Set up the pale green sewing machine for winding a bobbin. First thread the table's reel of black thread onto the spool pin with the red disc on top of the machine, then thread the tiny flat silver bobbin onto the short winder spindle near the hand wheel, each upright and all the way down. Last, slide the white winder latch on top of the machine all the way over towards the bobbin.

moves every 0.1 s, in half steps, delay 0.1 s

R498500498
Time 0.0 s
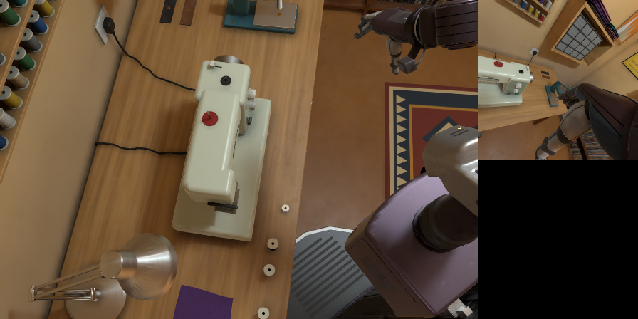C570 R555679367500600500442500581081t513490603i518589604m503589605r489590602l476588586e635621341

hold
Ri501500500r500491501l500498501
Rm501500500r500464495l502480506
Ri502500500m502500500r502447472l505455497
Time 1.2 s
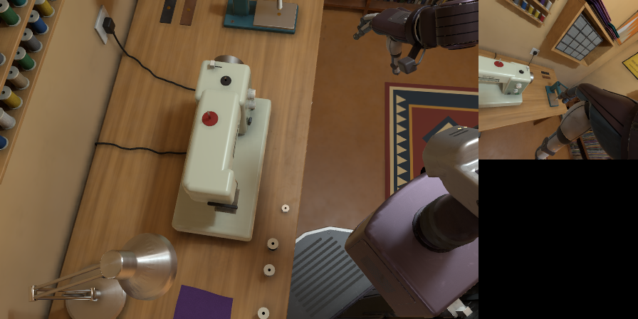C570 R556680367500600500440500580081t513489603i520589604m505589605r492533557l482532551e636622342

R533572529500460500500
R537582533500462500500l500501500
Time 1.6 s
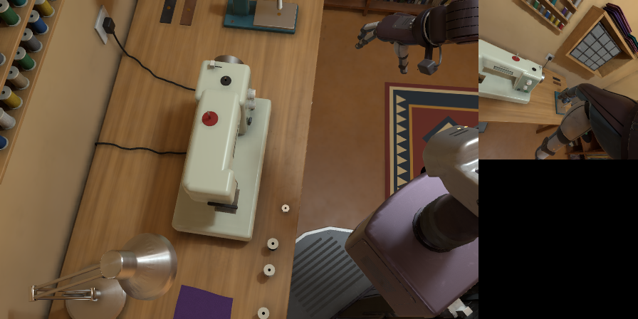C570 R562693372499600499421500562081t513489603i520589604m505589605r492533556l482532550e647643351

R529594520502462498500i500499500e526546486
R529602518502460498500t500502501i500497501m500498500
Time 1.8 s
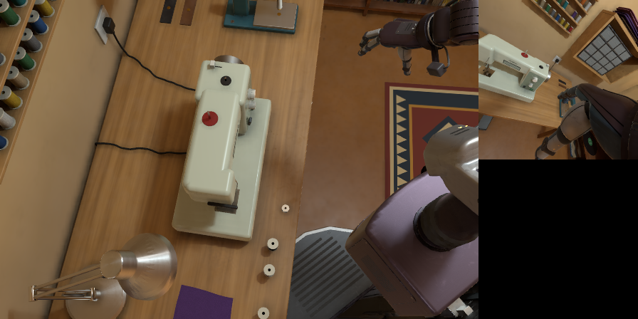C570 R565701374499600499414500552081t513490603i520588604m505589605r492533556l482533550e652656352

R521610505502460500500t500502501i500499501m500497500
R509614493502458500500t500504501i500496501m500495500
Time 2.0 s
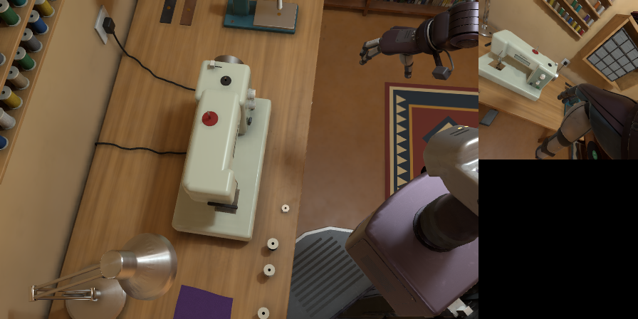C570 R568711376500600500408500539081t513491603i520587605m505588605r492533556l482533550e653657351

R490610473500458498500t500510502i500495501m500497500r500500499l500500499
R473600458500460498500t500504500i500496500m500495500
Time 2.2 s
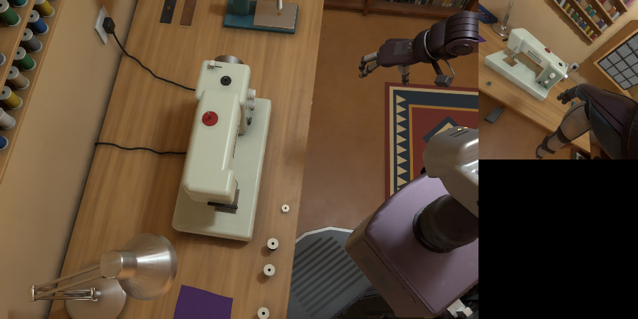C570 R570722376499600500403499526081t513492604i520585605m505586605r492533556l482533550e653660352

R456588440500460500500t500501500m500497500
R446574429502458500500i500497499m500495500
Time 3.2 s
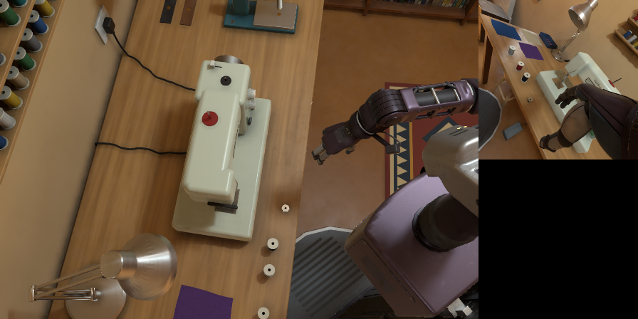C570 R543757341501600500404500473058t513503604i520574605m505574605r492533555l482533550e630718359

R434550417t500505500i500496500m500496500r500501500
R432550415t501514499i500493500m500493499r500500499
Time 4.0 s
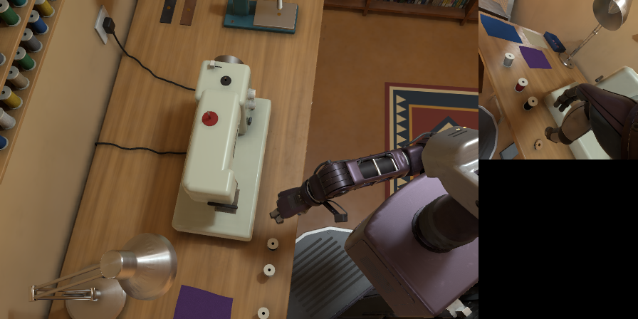C570 R517777309501600500404501473040t512514604i520567605m505567605r492534555l482533550e600746337

R457562448
R470560466
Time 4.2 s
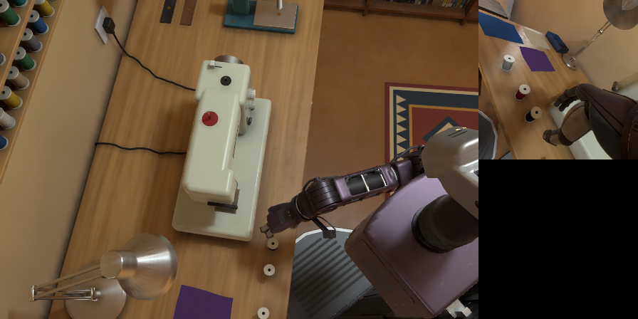C570 R511783302501600500404501473044t513511604i520568605m505567606r492534556l482533550e595749330

R485552482500500502500
R495540493
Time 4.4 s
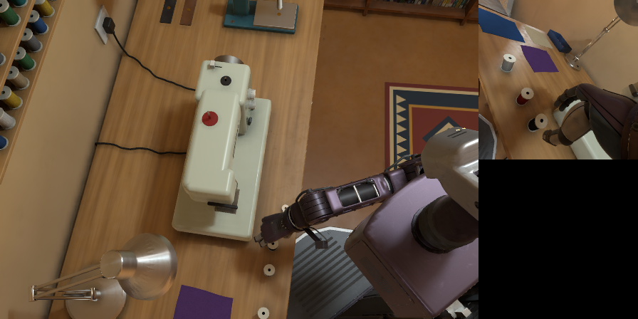C570 R508789298501600500404501473044t513511605i520568605m505568605r492534556l482533550e592750327

hold
R500508500
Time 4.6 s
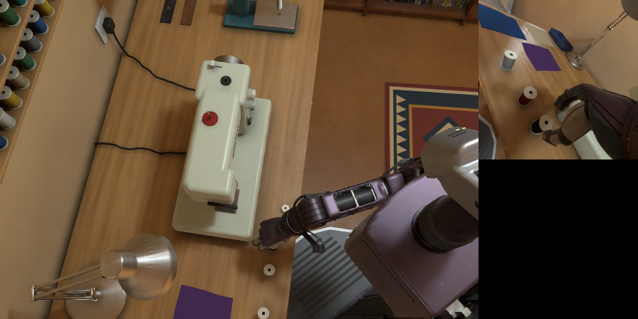C570 R507793297500600500404500473044t513511605i520568605m505568605r492534556l482533550e592751325

R498500500
hold
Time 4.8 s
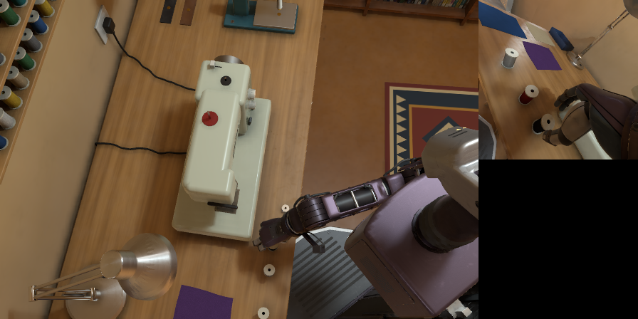C570 R507794297500600500404500473044t513511605i520568605m505568605r492534556l482533550e592751325

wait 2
R496514503
R495528505t500502500m500499500
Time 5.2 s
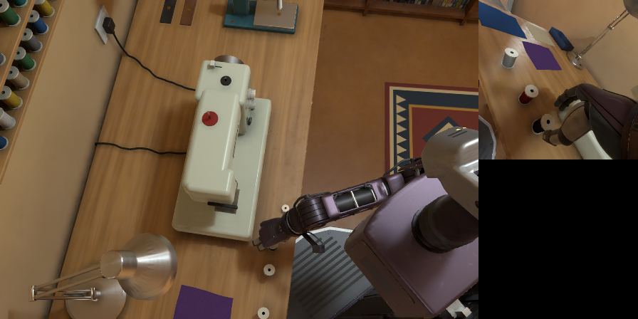C570 R507794297500600500404500473044t513511605i520568605m505568605r492534556l482533550e592751325

R496538503t500506499i500497500m500497499r500500499l501500499
R498538500t500503500m500497500r500499500l501500500
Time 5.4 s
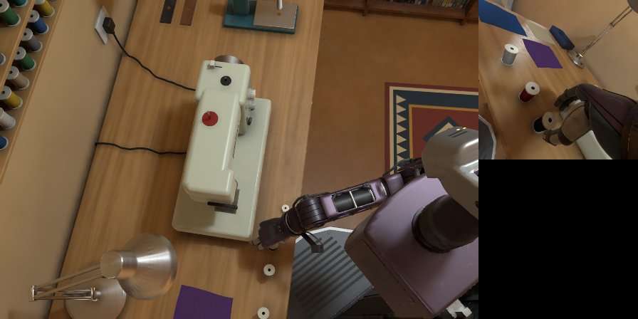C570 R507798298500600500404500473043t513512605i520568605m505567605r492534556l482533550e592751325

R500532498t500504500m500498500r500500499l500500499
R498522498t500499500i501500500m501500500r500500501l500499500
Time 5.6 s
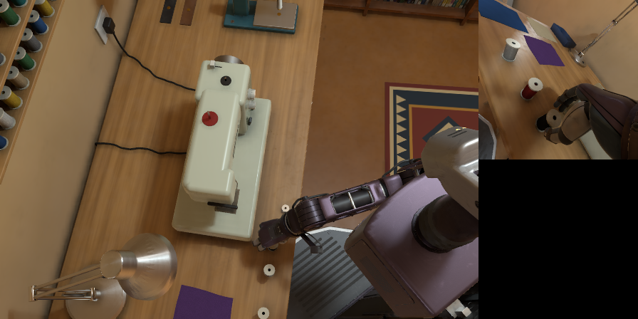C570 R507801298500600500404500473038t513515604i520565605m505565605r492533555l482533550e592751325

R498512500t500499500i500499500
hold
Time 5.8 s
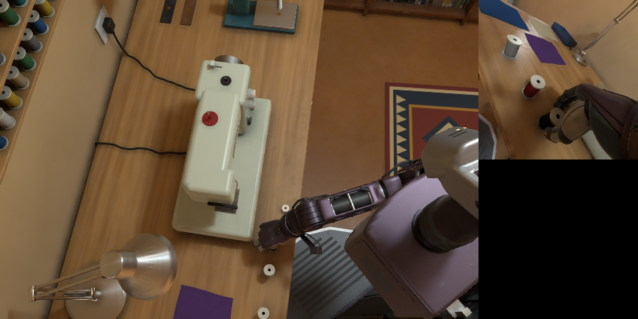C570 R507803297500600500404500473037t513515604i520565605m506565605r492534555l482533550e592751324

R500500500
Rt500505500i500495500m499495500l500501500
hold
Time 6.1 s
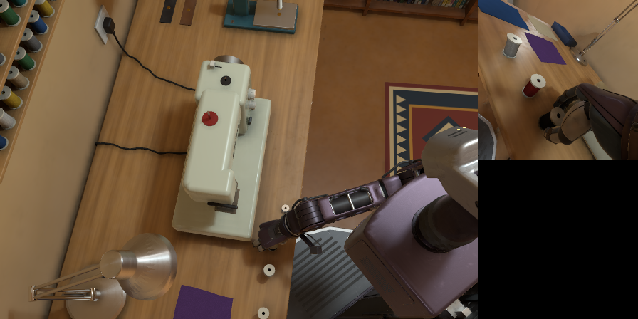C570 R507803298500600500404500473038t513514604i520564605m506565605r492534556l482532550e592751324

Ri500495500m500495500
Rt500504500i500495500m500495500
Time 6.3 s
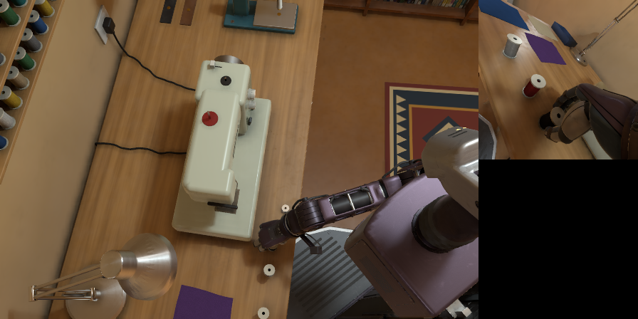C570 R507803298500600500404500473031t513517604i520561605m505561605r492534556l482533550e592751324

Ri500495500m500495500r500500499
Rt500499500i500499500m500495500
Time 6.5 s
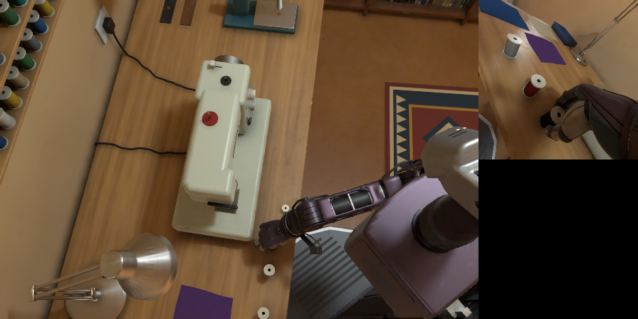C570 R507803298500600500404500473027t513519604i520559605m505559605r492534556l482533550e592751324

Ri500501500m500495500
Rt500505499i500497499m500499499
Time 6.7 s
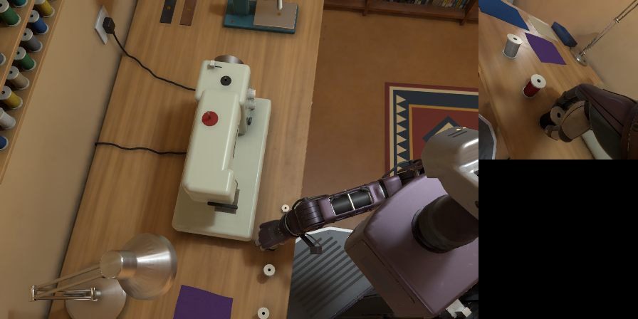C570 R507803298500600500404500473026t513518605i520558606m505556605r492534555l482533550e592751324

Rt501512498i499494499m500499499r500500498l500500499
Rt501511498l501500498
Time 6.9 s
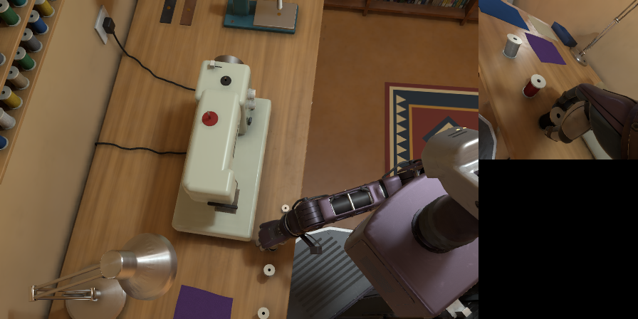C570 R507803298500600500404500473026t513518605i520557605m505555605r492534555l482533550e592751324

Rm500497499r500500497
Rt501510498i499494498l501500498
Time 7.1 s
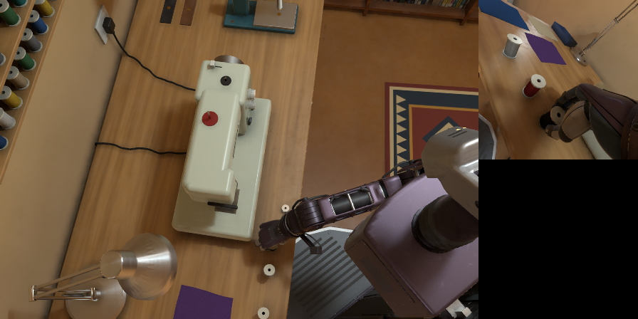C570 R507803298500600500404500473024t513520604i520557606m505556605r492534554l482533549e592751324

R498490500m500496498r500500498l500500498
R498470498502500500500r500500498l500500498
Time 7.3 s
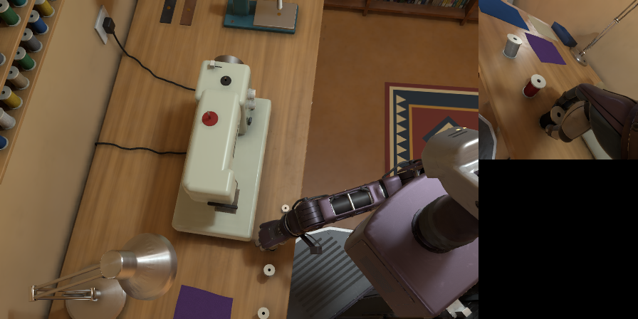C570 R507803298500600500404500473024t513520604i520557606m505556605r492534552l483533548e592751324

R499444504r500500498l500500498
R502420512t501511498i500494499r500500498
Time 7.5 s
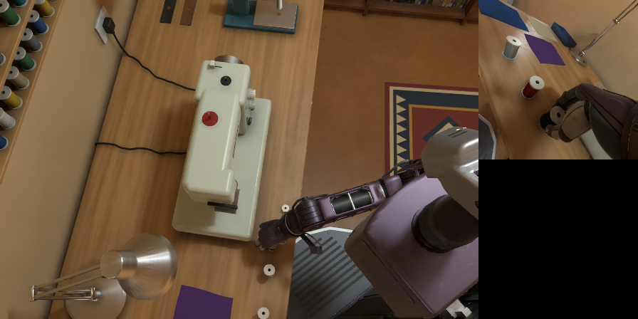C570 R507801298500600500404500473024t513520604i520557605m505556604r492533551l482533547e592751324

R506406527500506500500t501512497i500493499r500500498l500501498
R511402545500516500500t501513497m500495499r500501498
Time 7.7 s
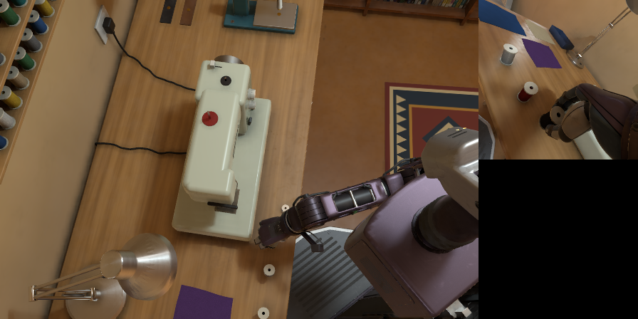C570 R507793299500600501404500473024t513520604i520557605m505556604r492533550l482533545e592750326

R515402556500524500500t501513497i499492498l500501498
R518402562500526498500
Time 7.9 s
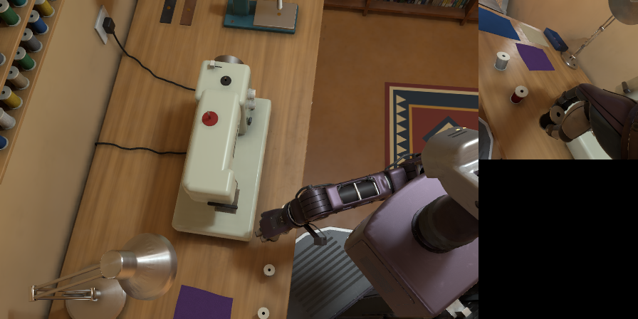C570 R508784302499600500403500477023t512521604i521557606m506556605r492534549l482534544e593750328

R514408561500526498500t502513497m499495498r500501499l500501499e488470579
R509416557500524500500e464426655
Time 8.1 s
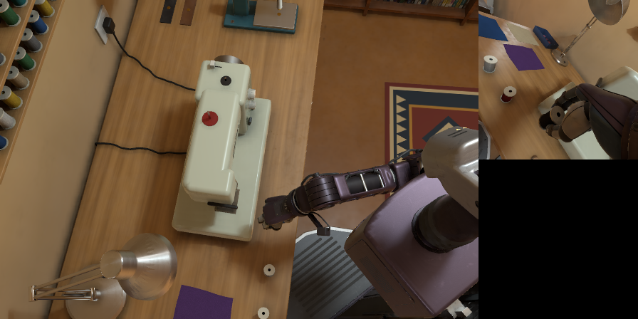C570 R510774309500600500401500486023t512521604i521557606m506556605r492534548l482535543e594749331

R507422556502522500500e446380697
R504420564500524498500e436348684
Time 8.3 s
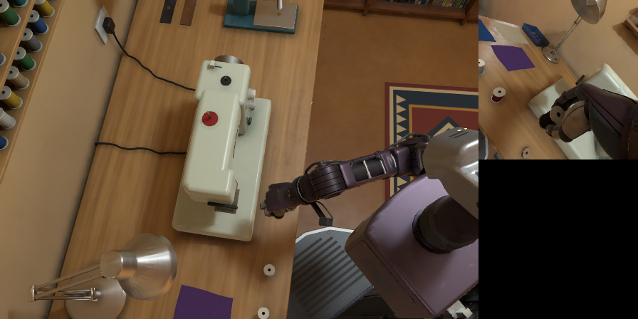C570 R511765314499600500400499494023t512520604i521557606m505555605r492535547l482535543e591744344

R497414569500526498500r499501499e442336647
R485412571500528498500e454350604
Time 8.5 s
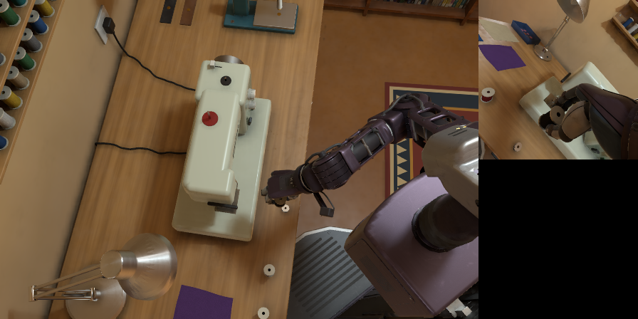C570 R512758320499600501400499502023t512521604i521557606m505555605r492535547l482535543e585729362

R473412571500528498500e460366571
R459418571498526498500e465376550
